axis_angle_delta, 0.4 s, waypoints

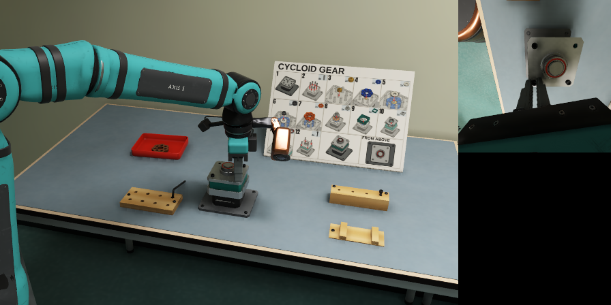R 505 -422 110, 1 0 -100, 99 13 0, 9. Camera -499 -557 749, 86 14 -49, 15 -99 -1

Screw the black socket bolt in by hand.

position: 0.0 0.2 0.0; rotation: 0.01 0.01 -1.00 55.3; gripper: 0.0
